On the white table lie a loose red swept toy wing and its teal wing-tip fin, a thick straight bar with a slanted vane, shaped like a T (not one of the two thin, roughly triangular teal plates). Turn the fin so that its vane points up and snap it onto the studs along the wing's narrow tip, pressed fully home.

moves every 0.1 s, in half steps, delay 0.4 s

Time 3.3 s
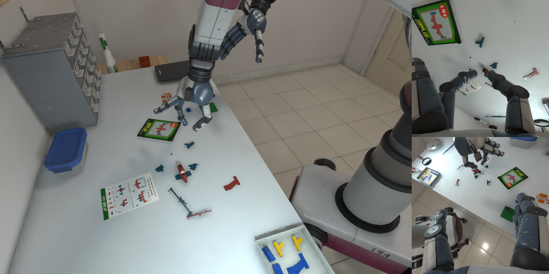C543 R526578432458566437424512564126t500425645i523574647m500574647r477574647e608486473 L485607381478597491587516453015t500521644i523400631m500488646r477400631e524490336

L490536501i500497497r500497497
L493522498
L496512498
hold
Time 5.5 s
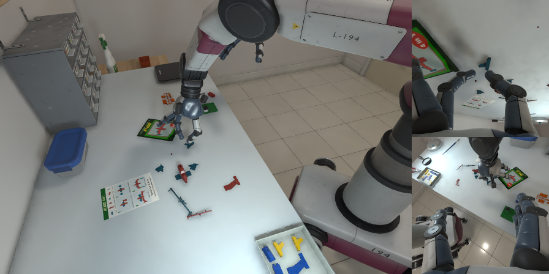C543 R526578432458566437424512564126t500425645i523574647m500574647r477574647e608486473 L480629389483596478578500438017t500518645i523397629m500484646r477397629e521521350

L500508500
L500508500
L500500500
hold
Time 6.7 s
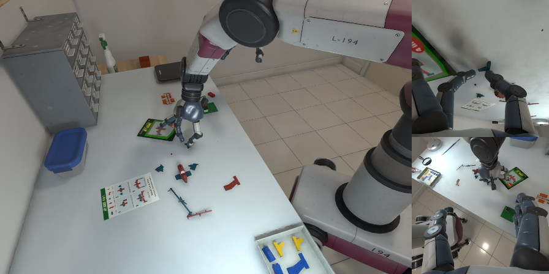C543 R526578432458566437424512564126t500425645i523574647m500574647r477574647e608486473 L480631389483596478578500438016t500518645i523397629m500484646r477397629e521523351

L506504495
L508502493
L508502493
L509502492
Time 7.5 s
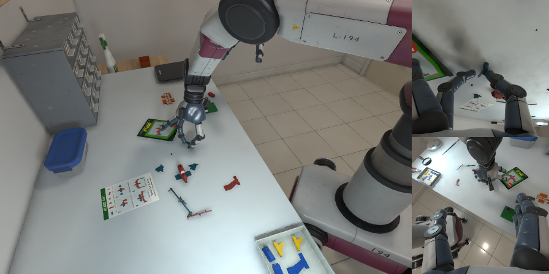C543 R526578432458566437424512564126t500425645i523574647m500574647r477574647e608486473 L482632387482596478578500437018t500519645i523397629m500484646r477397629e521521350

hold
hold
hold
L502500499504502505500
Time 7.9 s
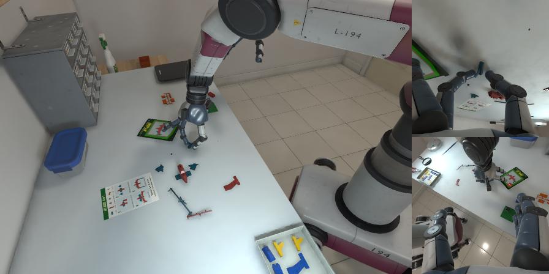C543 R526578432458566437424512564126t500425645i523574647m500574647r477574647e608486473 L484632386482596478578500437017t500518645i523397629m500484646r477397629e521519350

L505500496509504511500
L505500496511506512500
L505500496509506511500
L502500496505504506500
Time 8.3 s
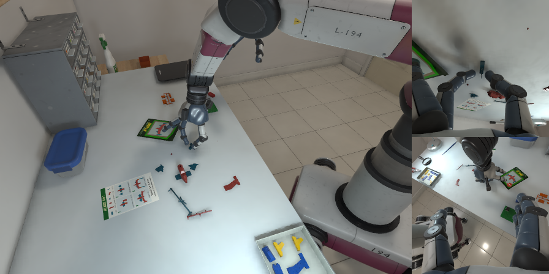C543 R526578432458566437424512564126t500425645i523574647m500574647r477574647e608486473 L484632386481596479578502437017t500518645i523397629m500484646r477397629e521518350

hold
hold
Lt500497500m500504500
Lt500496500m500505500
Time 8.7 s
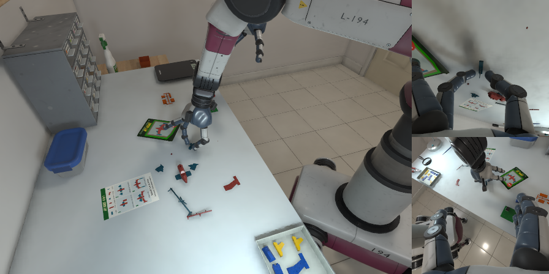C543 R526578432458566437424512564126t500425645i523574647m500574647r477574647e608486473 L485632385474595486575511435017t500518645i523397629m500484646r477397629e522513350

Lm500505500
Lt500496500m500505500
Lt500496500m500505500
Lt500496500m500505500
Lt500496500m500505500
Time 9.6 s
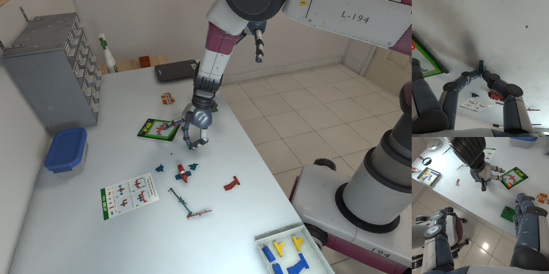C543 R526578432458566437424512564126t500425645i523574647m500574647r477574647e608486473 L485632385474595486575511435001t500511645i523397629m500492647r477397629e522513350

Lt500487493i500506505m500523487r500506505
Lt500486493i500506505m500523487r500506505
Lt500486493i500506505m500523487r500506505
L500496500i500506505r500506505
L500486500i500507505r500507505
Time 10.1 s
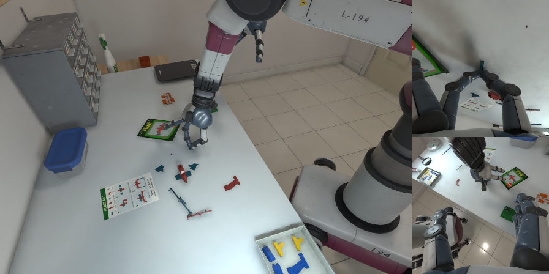C543 R526578432458566437424512564126t500425645i523574647m500574647r477574647e608486473 L485632385474595486575511435000t500509645i523399630m500494646r477399630e522512350

L503474497502506499500i500507504r500507504
L508466491502516496500i500506504r500506504
L514464483502528493500i500506504r500506504e493456461
L518468479503542492500i500506503r500506503e488458450
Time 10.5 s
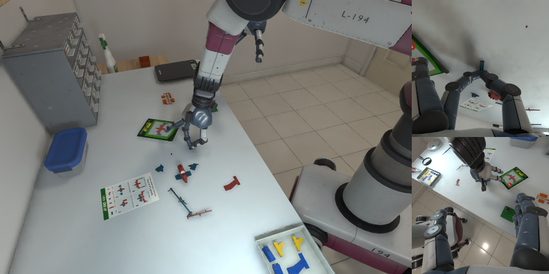C543 R526578432458566437424512564126t500425645i523574647m500574647r477574647e608486473 L485631385474595486575511435000t500508644i523406636m500495646r477406636e522512350

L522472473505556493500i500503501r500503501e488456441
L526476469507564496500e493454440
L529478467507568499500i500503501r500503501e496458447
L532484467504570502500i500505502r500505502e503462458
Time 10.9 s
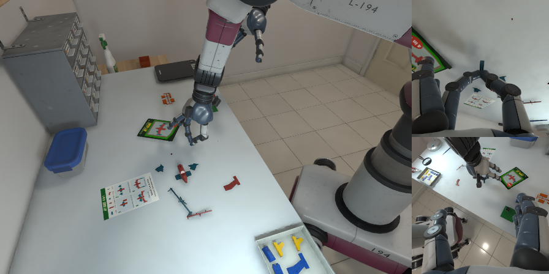C543 R526578432458566437424512564126t500425645i523574647m500574647r477574647e608486473 L487624383475596492564510424000t500508644i523415642m500495646r477415642e521503343

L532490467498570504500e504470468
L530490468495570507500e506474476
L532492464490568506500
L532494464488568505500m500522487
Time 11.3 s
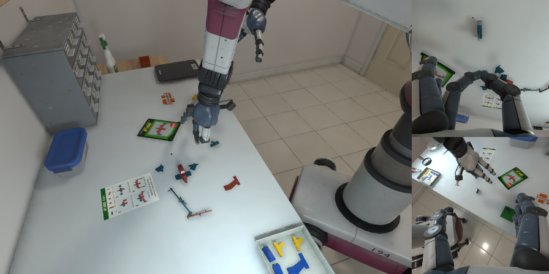C543 R526578432458566437424512564126t500425645i523574647m500574647r477574647e608485473 L492619377476597506529513405000t500507644i523418643m500497645r477418643e520495334

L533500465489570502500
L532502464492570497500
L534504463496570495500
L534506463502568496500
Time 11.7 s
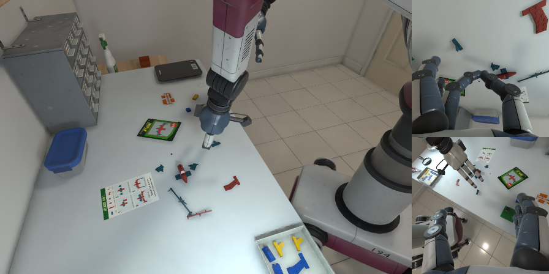C543 R526578432458566437424512564126t500425645i523574647m500574647r477574647e608486473 L500617369478596515471509405000t500508644i523422645m500496646r477422645e522488328

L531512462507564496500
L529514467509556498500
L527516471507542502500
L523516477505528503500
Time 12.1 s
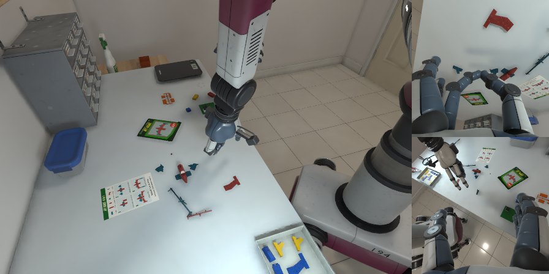C543 R526578432458566437424512564126t500425645i523574647m500574647r477574647e608486473 L507617362488597520427506432000t500508644i523422645m500496646r477422645e522486324

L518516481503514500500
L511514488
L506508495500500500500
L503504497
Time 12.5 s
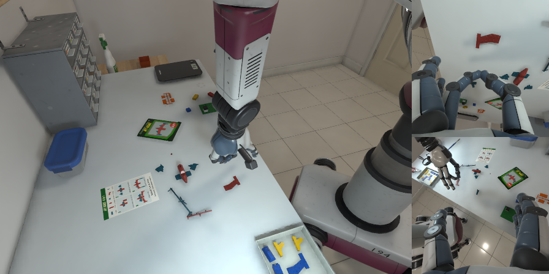C543 R526578432458566437424512564126t500425645i523574647m500574647r477574647e608486473 L513620355498596528407509463000t500508644i523422645m500496646r477422645e518491310

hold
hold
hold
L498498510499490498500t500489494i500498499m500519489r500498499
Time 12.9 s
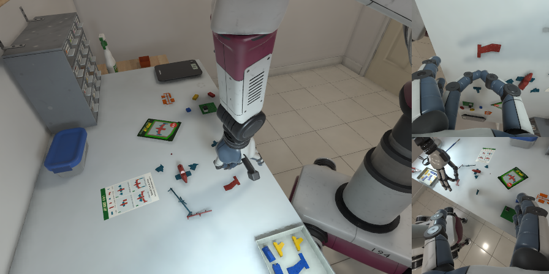C543 R526578432458566437424512564126t500425645i523574647m500574647r477574647e608486473 L515623353499596529406509467000t500508644i523422645m500496646r477422645e517493307

L494496521497478497500t500497498i500489495m500507495r500489495
L491496532495466497500t500507500i500485491m500493499r500484491
L490496538492454497500t500510501i500483489m500488501r500482489
L489494542493446495500i500487491r500487491e509494559
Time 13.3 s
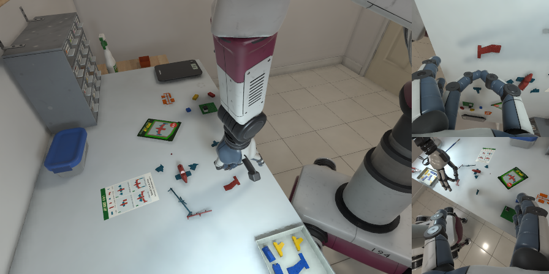C543 R526578432458566437424512564126t500425645i523574647m500574647r477574647e608486473 L515623354498596529407509464000t500508644i523422645m500496646r477422645e517493307

L489494542495440497500i500489492r500490492e510496557
L489496542494438500500e506502543
L489498542494436500500e502512536
L489498542497436500500m500499500e500510527
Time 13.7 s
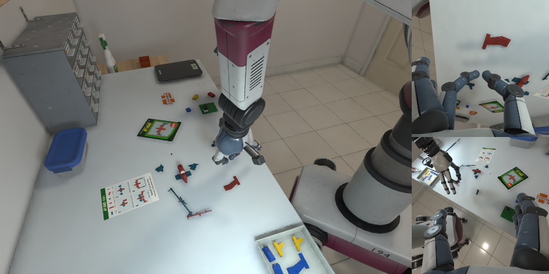C543 R526578432458566437424512564126t500425645i523574647m500574647r477574647e608486473 L513622361493597523423509437011t500515644i523403634m500487646r477402634e518491318

L490500540500438503500e500516527
L489500539501438504500
L489502539501438504500
L490504540502438506500
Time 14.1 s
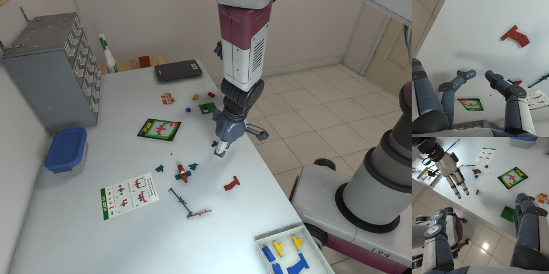C543 R526578432458566437424512564126t500425645i523574647m500574647r477574647e608486473 L511621369486598515455507411016t500518645i523398629m500484647r477399630e519492325

L492506539504440507500
L491508535505446509500
L491510529504454507500
L493512525502468506500
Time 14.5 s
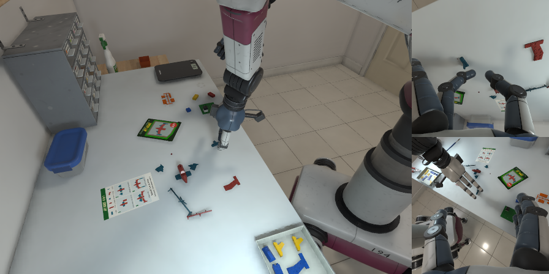C543 R526578432458566437424512564126t500425645i523574647m500574647r477574647e608486473 L508622378477597505505507400017t500518645i523398629m500484647r477399630e520497334

L496512520502480506500e500522518
L498510513e499518511
L497508508
L498506504
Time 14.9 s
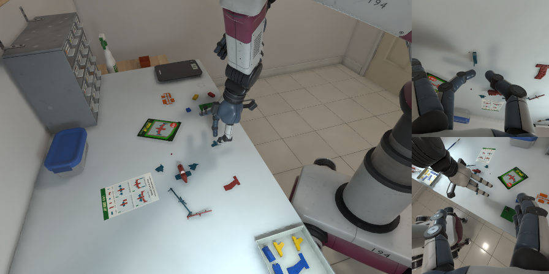C543 R526578432458566437424512564126t500425645i523574647m500574647r477574647e608486473 L506624384471596499538510408017t500518645i523398629m500484647r477399630e521501342

hold
hold
hold
L495506504
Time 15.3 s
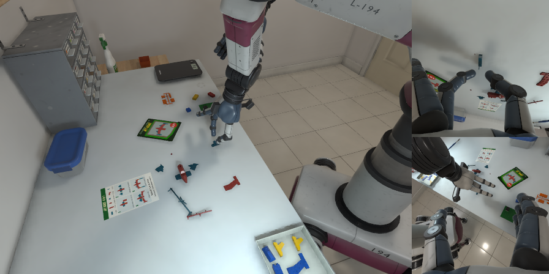C543 R526578432458566437424512564126t500425645i523574647m500574647r477574647e608486473 L506625386470595498541511410017t500518645i523398629m500484647r477399630e521504343

L492514507
L494522505500500497500
L500524503
L500518500
L500514500
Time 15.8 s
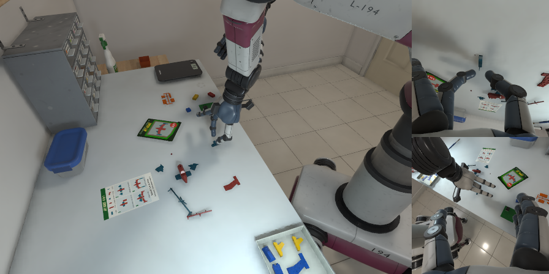C543 R526578432458566437424512564126t500425645i523574647m500574647r477574647e608486473 L506626387470595499541512409017t500518645i523398629m500484647r477399630e521504343

L500508500
L500504500
hold
hold
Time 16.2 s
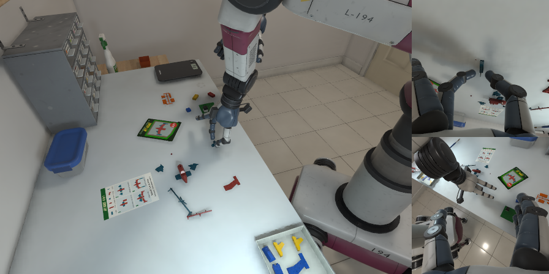C543 R526578432458566437424512564126t500425645i523574647m500574647r477574647e608486473 L505631387471596499541511409017t500518645i523398629m500484647r477399630e520509345

Lt500495500m500505500
hold
Lt500495500m500505500
Lt500495500m500505500
Lt500495500m500505500
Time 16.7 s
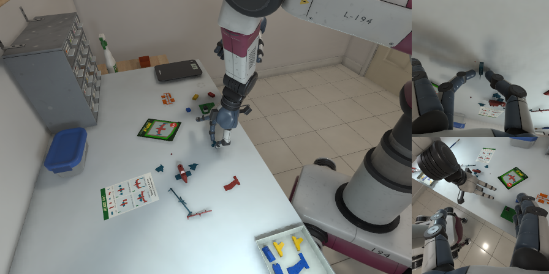C543 R526578432458566437424512564126t500425645i523574647m500574647r477574647e608486473 L505632387471596499541511409017t500518645i523398629m500484647r477399630e520509345

Lt500495500m500505500
Lt500495500m500505500
Lt500498499m500504498r500499499
Lt500493496i500502502m500513493r500501501
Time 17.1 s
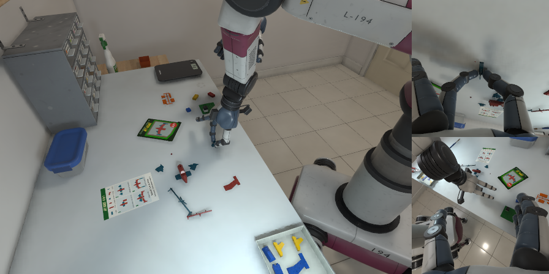C543 R526578432458566437424512564126t500425645i523574647m500574647r477574647e608486473 L505632387471596499541511409006t500513645i523398629m500489647r477399630e520509345

Lt500487493i500505505m500521488r500504503
Lt500485492i500508506m500522487r500507506
Li500507506r500507505
Li500506505m500521488r500506505
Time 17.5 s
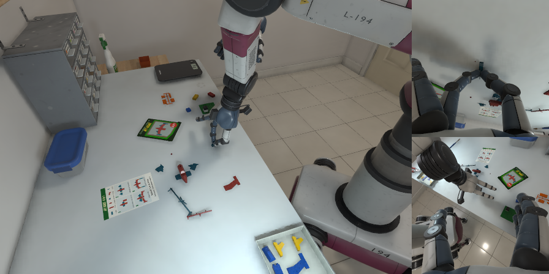C543 R526578432458566437424512564126t500425645i523574647m500574647r477574647e608486473 L505632387471596499541511409000t500509645i523398629m500493647r477399631e520509345

Li500507505r500507505
Lr500507504
Li500503502r500504503
L500492500i500499499r500503502
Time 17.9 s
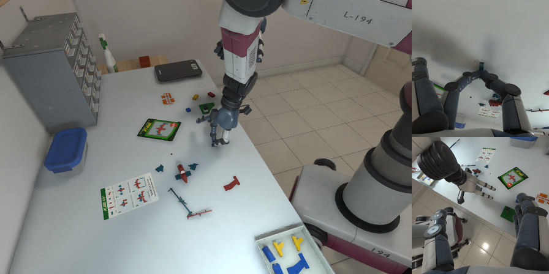C543 R526578432458566437424512564126t500425645i523574647m500574647r477574647e608486473 L505632387471596499541511410000t500508644i523405636m500495646r477406636e520509345

L500482497r500504502
L503470492500508500500r500501500
L507462486499518498500r500501500
L507462478499532496500r500503501e495462461
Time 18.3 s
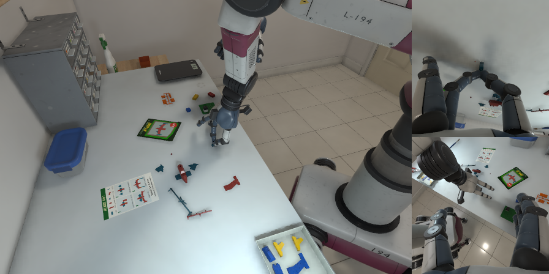C543 R526578432458566437424512564126t500425645i523574647m500574647r477574647e608486473 L505632387471596499541511409000t500508644i523414642m500495646r477412641e520509345

L509466471500544494500e492462448
L511472464502556496500r500505502e492464443
L514476461502562499500r500505502e494466441
L515482460498564501500
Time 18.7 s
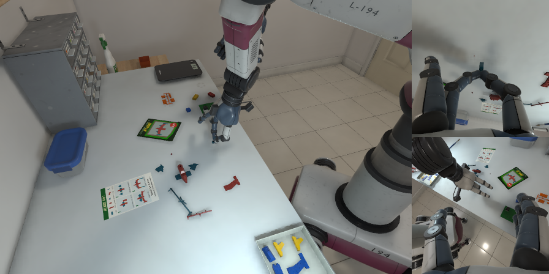C543 R526578432458566437424512564126t500425645i523574647m500574647r477574647e608486473 L506625385472596501533511406000t500508644i523416643m500495646r477415642e520501340

L515486460495564504500
L514490458491564505500
L514494458490562506500
L514496458490562504500
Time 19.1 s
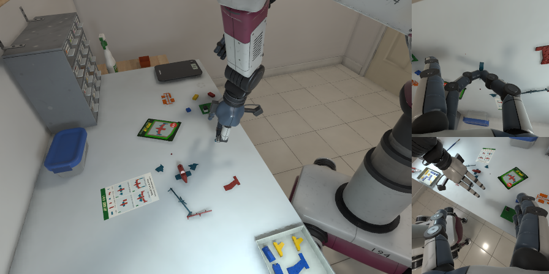C543 R526578432458566437424512564126t500425645i523574647m500574647r477574647e608486473 L508619378476596513492511401000t500508644i523416643m500495646r477421644e519494328

L514500458492564499500
L514504456497564497500
L514508456502562496500
L516512457505556496500
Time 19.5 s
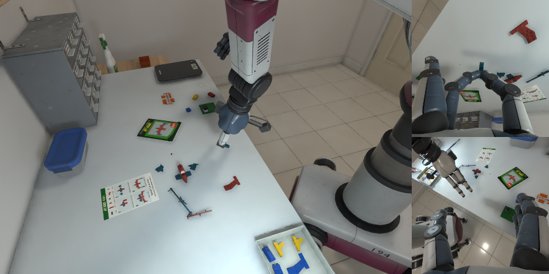C543 R526578432458566437424512564126t500425645i523574647m500574647r477574647e608486473 L512617369480596518447505415000t500508644i523416643m500495646r477422645e521489324

L512514463506546498500
L511518470504532499500
L509520474503518500500e486526457
L505516482501508502500e488524462
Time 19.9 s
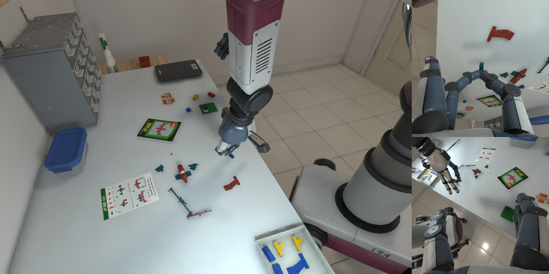C543 R526578432458566437424512564126t500425645i523574647m500574647r477574647e608486473 L515618361490597523418505444000t500508644i523416643m500495646r477422645e521487319

L504510489500502500500e493516474
Le497508487
L502502499
hold
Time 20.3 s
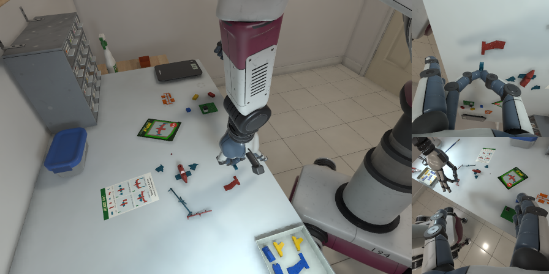C543 R526578432458566437424512564126t500425645i523574647m500574647r477574647e608486473 L517621355497596528406507467000t500508644i523416643m500495646r477422645e518491309

hold
hold
L502506496
L503512492
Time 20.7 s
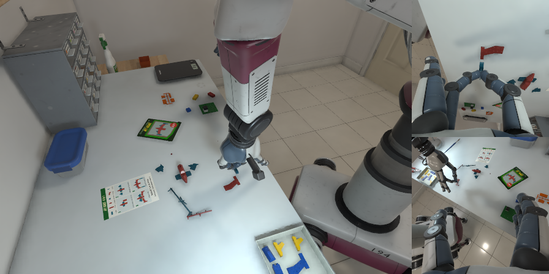C543 R526578432458566437424512564126t500425645i523574647m500574647r477574647e608486473 L518623353497596528406507468000t500508644i523416643m500495646r477422645e517494305

L506520489
L506524489
L505522490e492524488
L500518494e494518490
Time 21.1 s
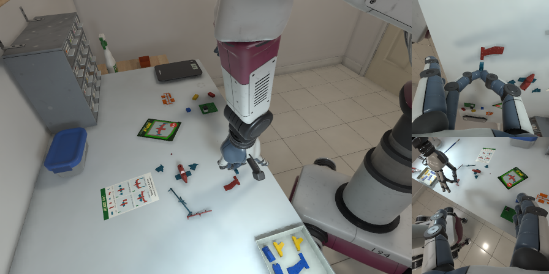C543 R526578432458566437424512564126t500425645i523574647m500574647r477574647e608486473 L518623353497596528406507467000t500508644i523416643m500495646r477422645e516494305

L500514497e495516494
Le497510497
L500502500
hold
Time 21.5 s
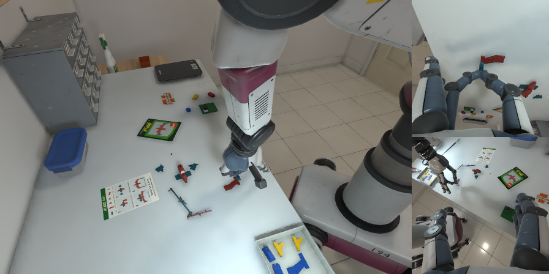C543 R526578432458566437424512564126t500425645i523574647m500574647r477574647e608485473 L519628351497596528406507468000t500508644i523416643m500495646r477422645e514500301

hold
L498502501
hold
hold
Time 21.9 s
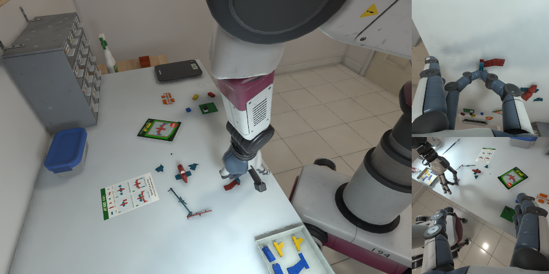C543 R526578432458566437424512564126t500425645i523574647m500574647r477574647e608486473 L519629350497596528406507467000t500508644i523416643m500495646r477422645e514502301

hold
L500502500502500499500
L502504499
L502508499
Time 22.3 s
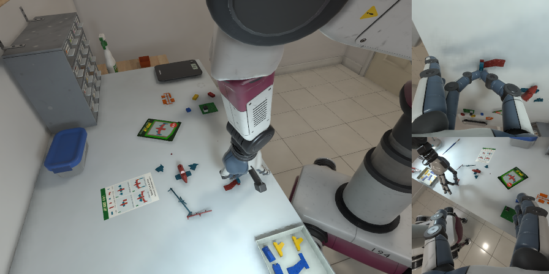C543 R526578432458566437424512564126t500425645i523574647m500574647r477574647e608486473 L519630350497596528406507467000t500508644i523416643m500495646r477422645e514502301

L500508500
L500510500
L502510499
L500510497502500499500
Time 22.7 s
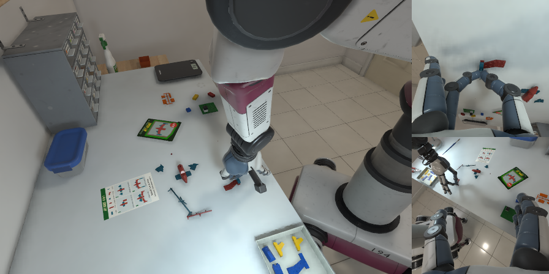C543 R526578432458566437424512564126t500425645i523574647m500574647r477574647e608486473 L519630350498596529406507467000t500508644i523416643m500495646r477422645e514502300

L499512498502500493500m500520490
L497510497502500490500
L497510497502500490500
hold
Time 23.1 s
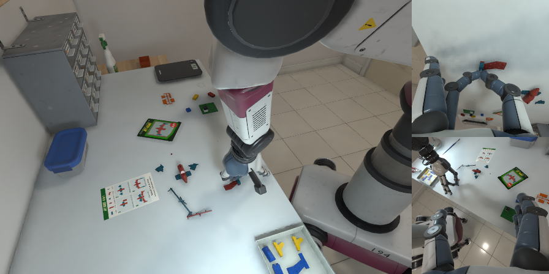C543 R526578432458566437424512564126t500425645i523574647m500574647r477574647e608486473 L519631350498596529406508468000t500508644i523416643m500495645r477422645e513504300

L499508498500500500500
L502508499498500504500
L502510499497500505500
hold
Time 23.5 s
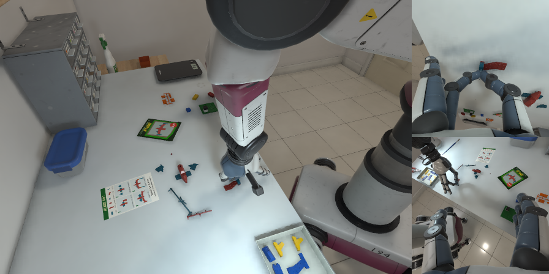C543 R526578432458566437424512564126t500425645i523574647m500574647r477574647e608486473 L519631350503595531406514468000t500507643i523416643m500495645r477422645e513503301

hold
L500496500
L500492500
L500490500
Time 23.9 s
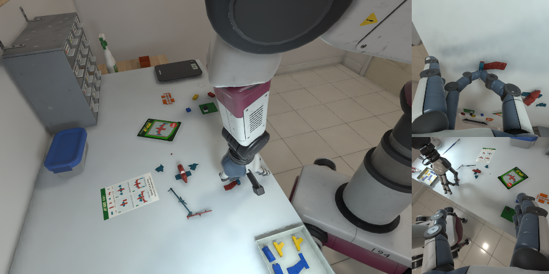C543 R526578432458566437424512564126t500425645i523574647m500574647r477574647e608486473 L519631350501595530406511468000t500507643i523416643m500495645r477422645e513503300

L502492499500500503500
L500494500
hold
hold
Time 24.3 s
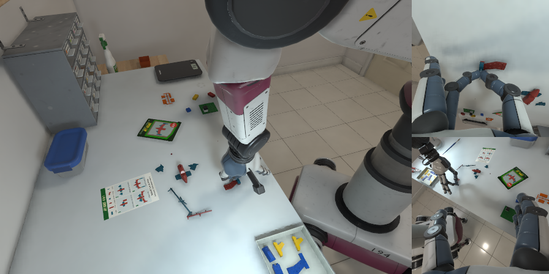C543 R526578432458566437424512564126t500425645i523574647m500574647r477574647e608486473 L519630350501595530406511467000t500508644i523416643m500494646r477422645e514502301

hold
hold
L500504500
L500508500
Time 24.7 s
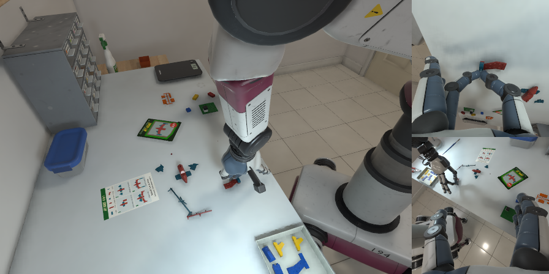C543 R526578432458566437424512564126t500425645i523574647m500574647r477574647e608486473 L519629350500595530406510467000t500508644i523416643m500494646r477422645e514501300

L500508500
L500506500t500490495i500496498m500516492
Lt500497499i500499499m500506498
Lt500501500i500501500m500499500
Lt500502500i500501501m500498500
